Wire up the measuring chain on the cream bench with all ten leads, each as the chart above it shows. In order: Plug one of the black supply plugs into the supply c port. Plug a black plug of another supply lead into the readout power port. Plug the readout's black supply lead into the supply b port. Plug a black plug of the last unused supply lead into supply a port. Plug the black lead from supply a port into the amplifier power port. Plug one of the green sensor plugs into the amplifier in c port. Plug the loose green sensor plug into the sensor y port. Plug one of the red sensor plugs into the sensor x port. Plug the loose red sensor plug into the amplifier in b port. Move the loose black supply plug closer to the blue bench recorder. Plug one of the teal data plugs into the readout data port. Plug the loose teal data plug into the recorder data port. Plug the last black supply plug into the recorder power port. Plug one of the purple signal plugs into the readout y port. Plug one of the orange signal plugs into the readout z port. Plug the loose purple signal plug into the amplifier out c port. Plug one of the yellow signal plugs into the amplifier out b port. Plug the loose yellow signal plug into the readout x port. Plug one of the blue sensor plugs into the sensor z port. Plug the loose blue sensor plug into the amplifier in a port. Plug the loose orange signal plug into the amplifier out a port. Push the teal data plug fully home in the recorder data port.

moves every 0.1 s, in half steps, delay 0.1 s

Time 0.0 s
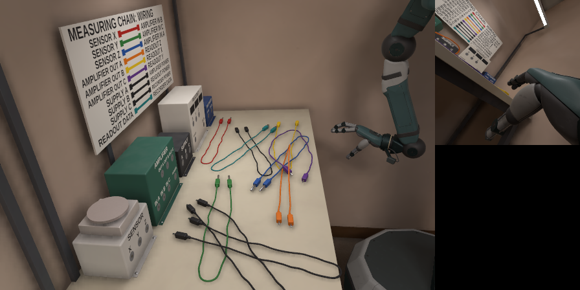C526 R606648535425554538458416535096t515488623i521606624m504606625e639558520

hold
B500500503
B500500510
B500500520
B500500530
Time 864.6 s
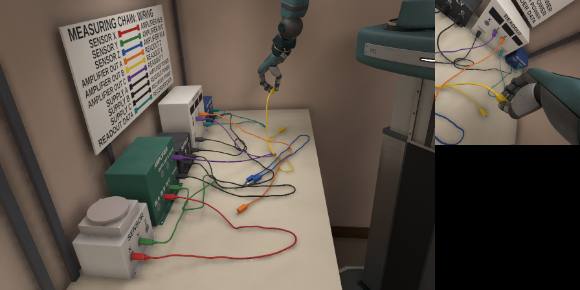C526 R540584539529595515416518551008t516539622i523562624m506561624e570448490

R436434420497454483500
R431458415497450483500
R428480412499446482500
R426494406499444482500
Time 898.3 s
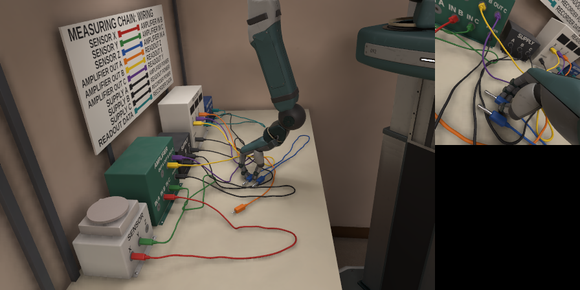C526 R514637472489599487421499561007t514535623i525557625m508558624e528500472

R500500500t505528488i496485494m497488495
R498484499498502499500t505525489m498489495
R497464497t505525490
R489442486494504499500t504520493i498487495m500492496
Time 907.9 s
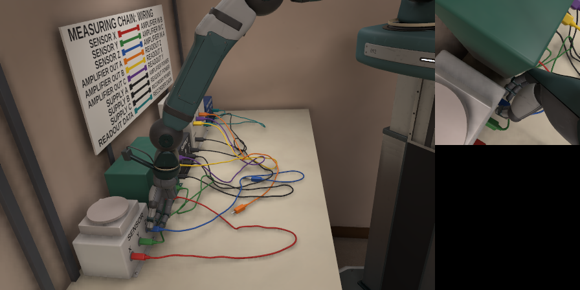C526 R449629409469575441514565575025t516527624i524566625m507568625e521504425

R501498503
R510490507
R522480510500502500500t500497500i500503500m500504500
R538464513m500502500
R554452516499504497500
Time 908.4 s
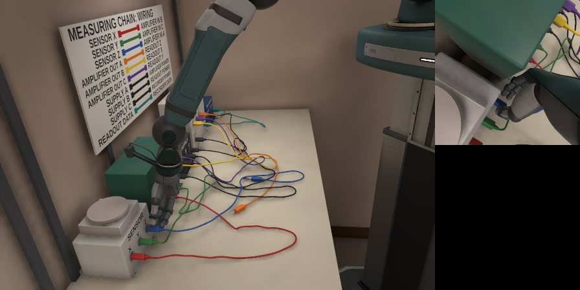C526 R452626411468574441515565575028t515526624i524568625m507570625e521496426

R571444524500510491500m500499500
R582440533500516485500
R584440548499526478500
R585444559500536471500
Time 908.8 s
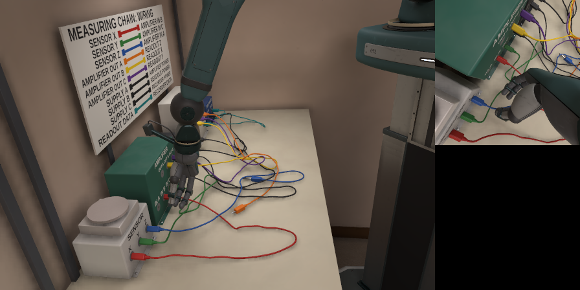C526 R468614418468577444527564572030t515525624i524569625m507570625e525476429

R583454567503542466500
R582466571503544464500
R580480570503546464500
R579490567505546465500
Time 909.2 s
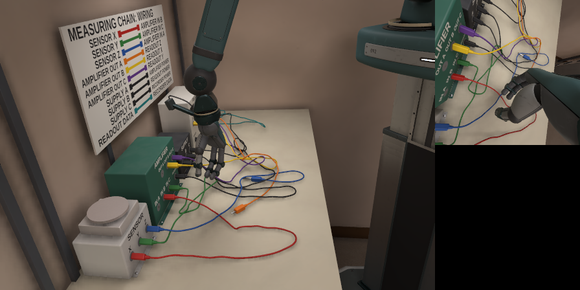C526 R487605433471585455562552559030t515524624i524569625m507570625e528467438

R577500567505546465500
R575508566507546466500
R573522562506546468500
R570538559506544468500
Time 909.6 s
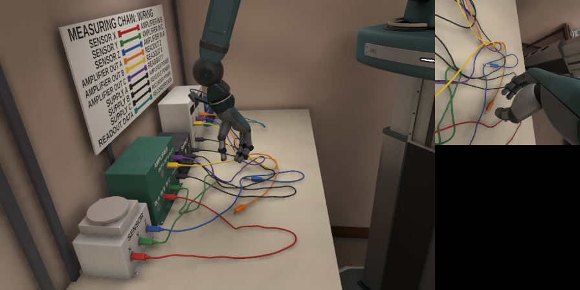C526 R504606449479592468589532534030t515524624i524569625m507570625e528469448

R566554557506544468500
R563566554507542470500
R554568545505536474500
R541566535505528480500
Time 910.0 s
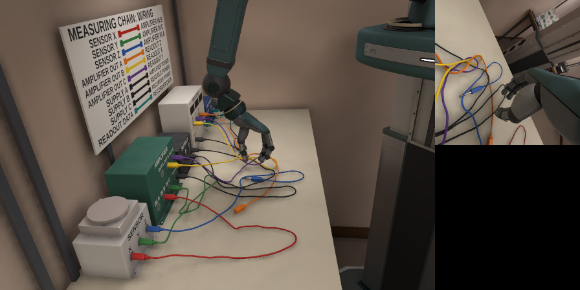C526 R517616461491597476599511508030t515524624i524569625m507570625e526480458

R526556521504518486500
R514542509502508492500
R504522502501504498500
R501506498
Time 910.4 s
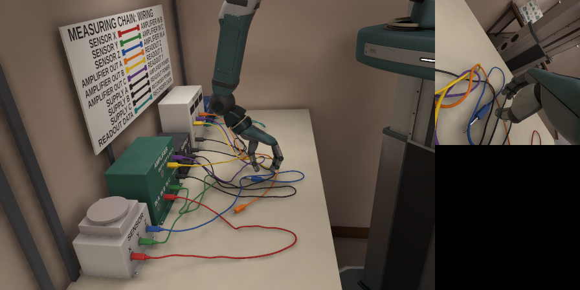C526 R524629466499598479600499492030t515524624i524569625m507570625e526495465

hold
hold
hold
hold
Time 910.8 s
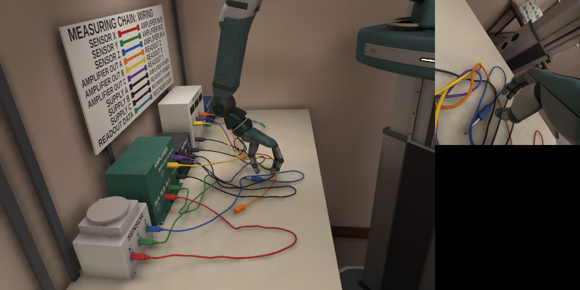C526 R524629466499598479600500492030t515524624i524569625m507570625e525495465

R501494498494490508500t500495500i500505500m500505500
R504486495490480517500
R508480493486472525500
R509478491486464531500
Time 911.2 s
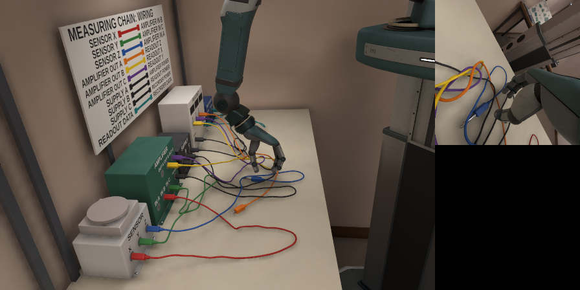C526 R525627465491596472599511505039t515520624i524574625m507574625e527488465

R509476491486458535500
R509474491486454535500
R507472490489452533500
R507474490492452532500
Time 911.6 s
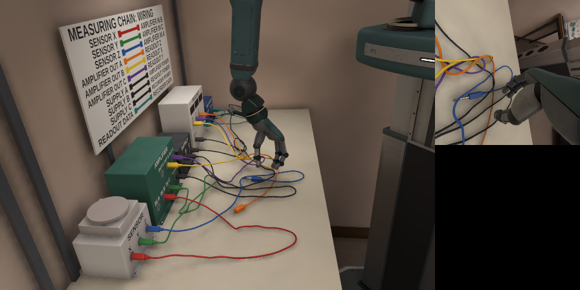C526 R526621462479588457586538535040t515520624i524574625m507575625e530476466

R507474490495452531500
R507474490497450530500
R505474489499448530500
R504478491503448528500
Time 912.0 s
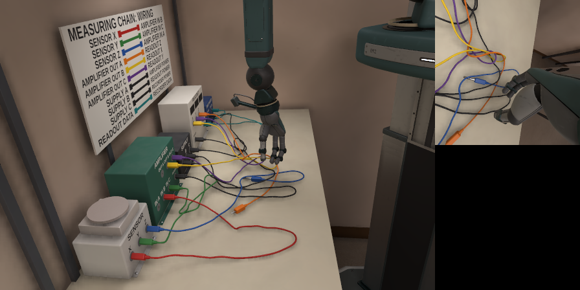C526 R527615460478581446556556561040t515520624i524574625m507575625e533468465

R500482496503448526500
R496488498505448522500
R492494503508446521500
R489498504510446520500
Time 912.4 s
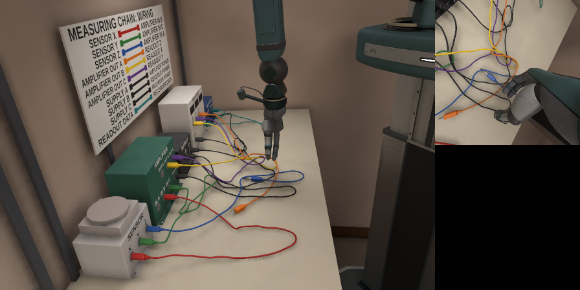C526 R527612459486580442516560578040t515520624i524574625m507575625e535465465

R489500504511446518500
R489500506512446517500
R489500506515446516500
R488502503517446515500
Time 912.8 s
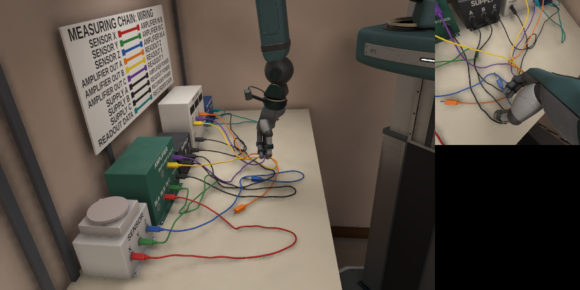C526 R525612460499585447474551582040t515520624i524574625m507575625e535465466

R488502501518446513500
R488500501520446514500
R490500502523446513500
R491500500523446513500
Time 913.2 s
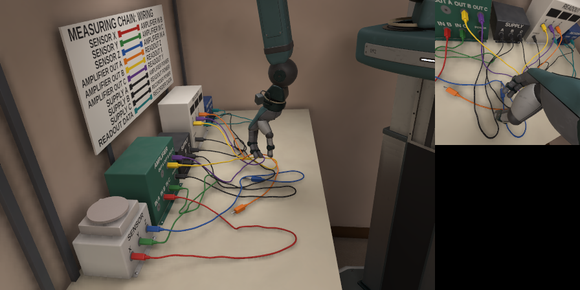C526 R523613462510592463438535570040t515520624i524574625m507575625e534467465

R490500498525448512500
R490500498526450510500
R492502498526450510500
R492502498529450509500
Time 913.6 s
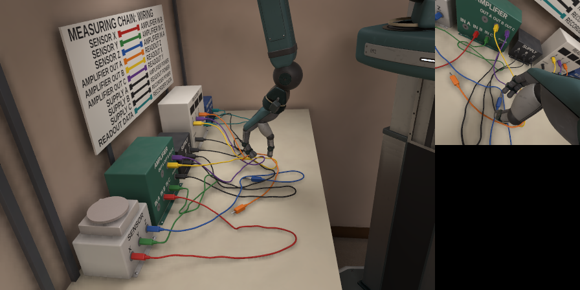C526 R521613463513598483415519549040t515520624i524574625m507575625e533468464

R492502498531450510500
R494504499533452511500
R495510502534454511500
R497518503536456512500
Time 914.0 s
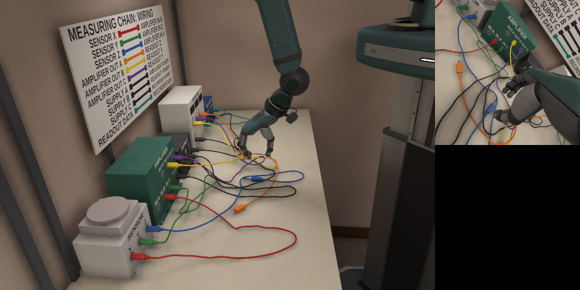C526 R519614464505599515401503513040t515520624i524574625m507575625e529474462

R498526504538458513500
R500532504542460515500
R500536504543462516500
R502538505543464516500
